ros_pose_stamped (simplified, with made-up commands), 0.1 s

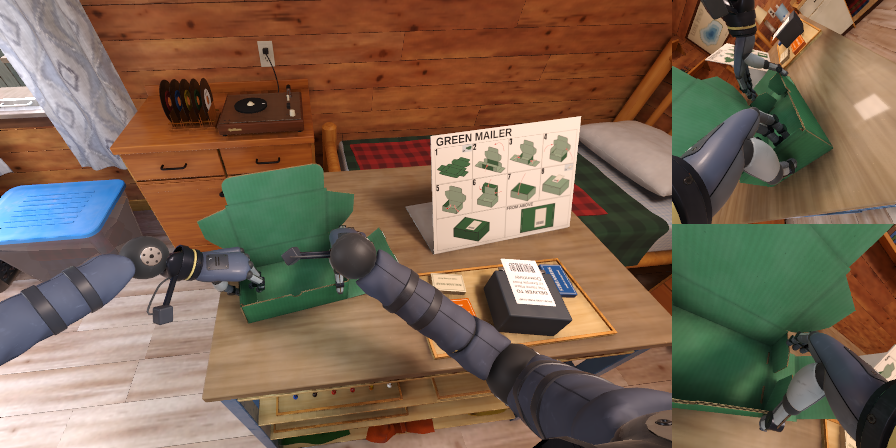R 535 -115 70, 10 -1 -99, 98 -18 10, 96, tips 15 -20 119, 21 112 120, 4 113 122, -12 114 118, -29 111 98. L 524 94 51, 15 -16 -97, -4 98 -17, 21, tips 15 -25 124, 23 -69 124, 7 -52 127, -10 -42 58, -22 -42 52. Base. Head -12 46. Camera 126 -18 632, 68 -15 -72, -22 -98 0
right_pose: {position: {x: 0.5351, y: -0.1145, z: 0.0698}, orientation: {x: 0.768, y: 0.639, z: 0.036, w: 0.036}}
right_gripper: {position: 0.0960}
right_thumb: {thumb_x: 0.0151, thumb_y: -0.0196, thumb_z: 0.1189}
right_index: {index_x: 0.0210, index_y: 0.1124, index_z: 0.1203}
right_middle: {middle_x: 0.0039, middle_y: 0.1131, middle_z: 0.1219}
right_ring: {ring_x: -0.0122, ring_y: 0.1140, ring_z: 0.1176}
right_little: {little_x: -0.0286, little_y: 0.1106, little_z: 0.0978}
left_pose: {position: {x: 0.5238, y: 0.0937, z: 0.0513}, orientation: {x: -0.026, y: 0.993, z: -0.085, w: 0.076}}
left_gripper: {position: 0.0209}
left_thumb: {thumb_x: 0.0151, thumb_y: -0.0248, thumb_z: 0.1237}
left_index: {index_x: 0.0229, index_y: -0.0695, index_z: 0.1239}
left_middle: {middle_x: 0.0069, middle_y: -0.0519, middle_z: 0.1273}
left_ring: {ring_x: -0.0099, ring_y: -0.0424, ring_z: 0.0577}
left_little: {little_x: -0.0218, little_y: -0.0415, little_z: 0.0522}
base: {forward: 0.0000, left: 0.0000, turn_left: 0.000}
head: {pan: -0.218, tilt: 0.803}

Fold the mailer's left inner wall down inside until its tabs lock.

right_pose: {position: {x: 0.5329, y: -0.1152, z: 0.0583}, orientation: {x: 0.769, y: 0.639, z: 0.015, w: 0.021}}
right_thumb: {thumb_x: 0.0149, thumb_y: -0.0188, thumb_z: 0.1190}
right_index: {index_x: 0.0201, index_y: 0.0970, index_z: 0.1248}
right_middle: {middle_x: 0.0039, middle_y: 0.1133, middle_z: 0.1219}
right_ring: {ring_x: -0.0121, ring_y: 0.1144, ring_z: 0.1179}
right_little: {little_x: -0.0285, little_y: 0.1107, little_z: 0.0978}
left_pose: {position: {x: 0.5243, y: 0.0961, z: 0.0476}, orientation: {x: -0.028, y: 0.994, z: -0.083, w: 0.071}}
left_gripper: {position: 0.0059}
left_thumb: {thumb_x: 0.0151, thumb_y: -0.0338, thumb_z: 0.1258}
left_index: {index_x: 0.0219, index_y: -0.0635, index_z: 0.1248}
left_middle: {middle_x: 0.0049, middle_y: -0.0559, middle_z: 0.1273}
left_ring: {ring_x: -0.0107, ring_y: -0.0425, ring_z: 0.0572}
left_little: {little_x: -0.0214, little_y: -0.0413, little_z: 0.0514}
base: {forward: 0.0000, left: 0.0000, turn_left: -0.001}
